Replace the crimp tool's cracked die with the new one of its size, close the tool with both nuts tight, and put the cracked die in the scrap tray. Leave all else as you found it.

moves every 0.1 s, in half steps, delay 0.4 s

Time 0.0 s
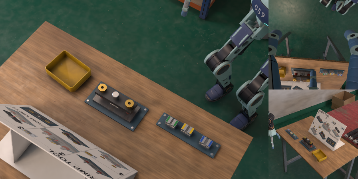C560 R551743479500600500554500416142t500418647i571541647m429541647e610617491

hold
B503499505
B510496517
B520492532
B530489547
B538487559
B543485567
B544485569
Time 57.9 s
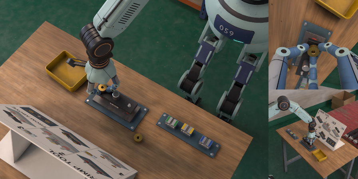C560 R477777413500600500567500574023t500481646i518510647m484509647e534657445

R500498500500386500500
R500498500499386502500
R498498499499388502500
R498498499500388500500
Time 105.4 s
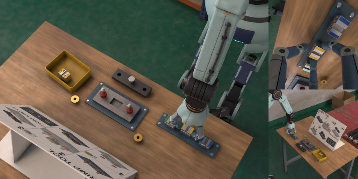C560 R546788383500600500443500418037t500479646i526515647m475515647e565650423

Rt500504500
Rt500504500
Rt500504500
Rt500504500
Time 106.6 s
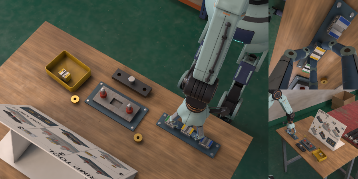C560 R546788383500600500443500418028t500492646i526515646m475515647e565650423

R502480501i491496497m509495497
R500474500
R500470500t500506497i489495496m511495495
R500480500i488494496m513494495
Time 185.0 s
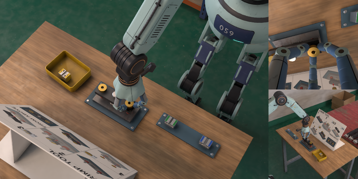C560 R498777398500600500509500400022t500481646i518509647m483509646e545652437

R499498497499620502500
R498500499499620502500
R498500499500620500500
R498498499500618500500
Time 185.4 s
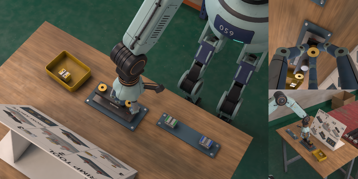C560 R498777398500600501429501430022t500481646i517509647m483509646e544652437

R498498499500620500500
R498498499500620500500
R498498499499620502500
R498500499499620502500
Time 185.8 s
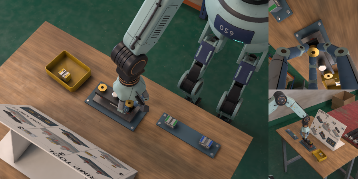C560 R498777398500600501401500512022t500481646i517509647m483508646e545652437

R498498499500618500500
R500498500500620500500
R500500500500620500500
R500500500500612500500t500507497i489497495m510495495
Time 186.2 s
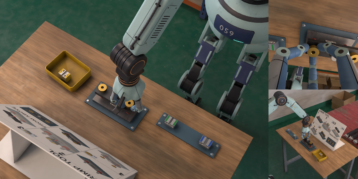C560 R498777398500600500448500585022t500481646i517509647m482509646e545652437

R500498500500570500500t500502499i496498499m503498499
R500498500500526500500t500499500i501500500m499500500
Rt500496500i502501500m497501500
R500500500t500495500i504502499m495502500
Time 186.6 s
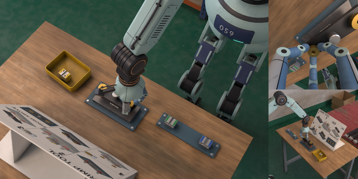C560 R498777398500600500533500594022t500482646i517509647m483510647e545652437

Rt500493500i506504499m494503499
Ri505503500m496503500
Rt500497500i503502500m498502500
Ri500501500m500501500
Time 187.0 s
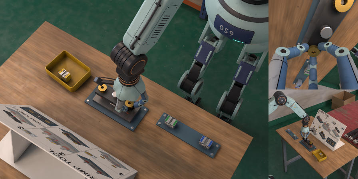C560 R498777398500600500561500579026t500480646i519510647m481510647e545652437

hold
hold
R500492500500450500500
R500484500500400500500
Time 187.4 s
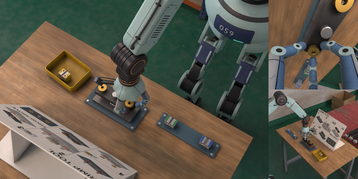C560 R498777398500600500561500579038t500473646i524513647m476513647e545652437

R500488500500380500500
R500496500500382500500
R498498499500382500500
R498498499500380500500
R500500500500380500500
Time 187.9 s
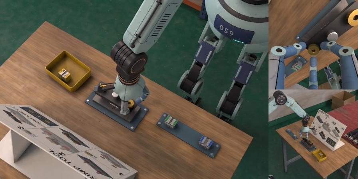C560 R498775398500600500518500598038t500473646i523514647m477513646e545651437

R500500500500382500500
R500500500500380500500
R500500500500380500500
R500500500500382500500
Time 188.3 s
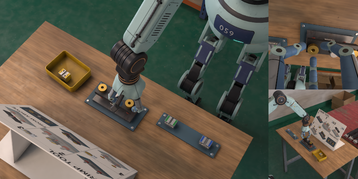C560 R498775398500600500434500576038t500473646i523514647m477513646e545650437

R500500500500382500500
R500500500501382498500
R500500500501382498500
R500500500500380500500
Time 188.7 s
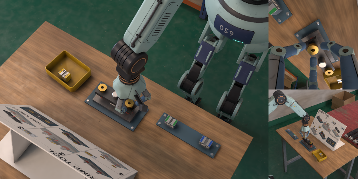C560 R498775398500600500400500496038t500473646i523514647m477513646e545650437

R500500500500382500500
R500500500500380500500
R500500500500382500500
R500500500500382500500
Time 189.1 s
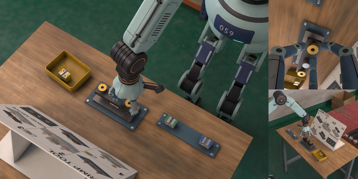C560 R498775398500600500440500420038t500473646i523514647m477513646e545650437

R500500500500382500500
R500500500500380500500
R500500500500380500500
R500500500500382500500
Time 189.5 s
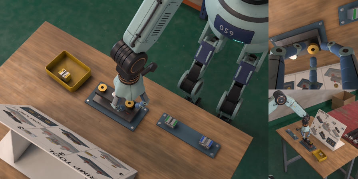C560 R498775398500600500525500403038t500473646i523514647m477513646e545650437

R502500501500380500500
R502508501500382500500
R500516500500390500500t500504500i495497500m504498500
R498512499500430500500
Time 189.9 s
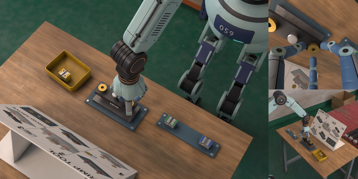C560 R498775398500600500591500459038t500473646i523514647m477513646e545650437

R500504500t500504500m504498500
Rt500504500i495497500m504498500
Rt500504500i495497500m504498500
Rt500504500i498499500m504498500
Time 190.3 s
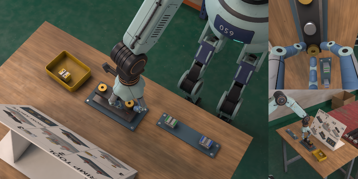C560 R498777398500600500592500539034t500475646i522513647m478513646e545651437

Rt500499500i500500499m504497500
Rt500502499i494496497m504497498
Rt500506497i489494495m508495496
Rt500507497m508495495
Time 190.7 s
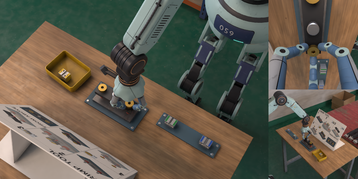C560 R498777398500600500590500543025t500479647i518510648m482511647e545652437

R498500499500508500500
R498500499500548500500
R498500499499594502500
R498500499499614502500t500506498i488494495m509494496
R498500499500618500500t500507497i487493494m510493495
R498500499500618500500t500508497i486492493m511493494
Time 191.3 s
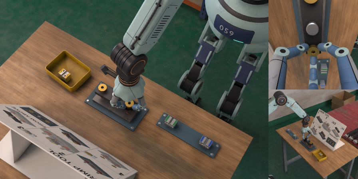C560 R498777398500600500593500536023t500480646i517510647m484510646e545652437

R500500500500618500500
R500500500500618500500m510493495
R500500500500620500500
R500500500500620500500
